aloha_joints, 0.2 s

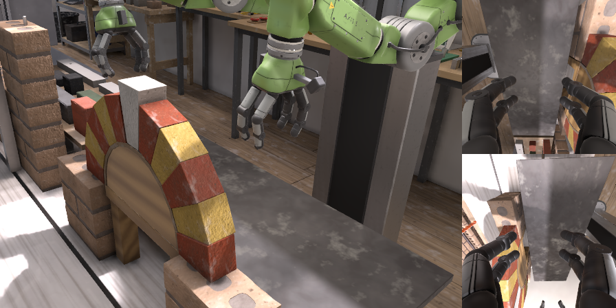R joints 28 -7 93 24 130 154 -87, 480 -344 254, 0 26 -97, -100 0 -1, 70, tips 18 -43 146, 18 42 146, -18 43 146, -18 -43 146. L joints -7 -37 92 63 75 -157 -101, 423 125 233, 0 -11 -99, 100 0 0, 74, tips 18 45 146, 18 -45 146, -18 -45 147, -18 45 146. Torso joints 691. Base. Camera 958 644 550, -58 -69 -44, -77 64 3
[-0.127, -0.647, 1.602, 1.091, 1.316, -2.747, -1.772, 0.59, 0.018, 0.045, 0.146, 0.018, -0.045, 0.146, -0.018, -0.045, 0.147, -0.018, 0.045, 0.146, 0.488, -0.127, 1.616, 0.412, 2.265, 2.684, -1.527, 0.55, 0.018, -0.043, 0.146, 0.018, 0.042, 0.146, -0.018, 0.043, 0.146, -0.018, -0.043, 0.146, 0.691, 0.000, 0.000, 0.000]

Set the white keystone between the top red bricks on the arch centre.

done
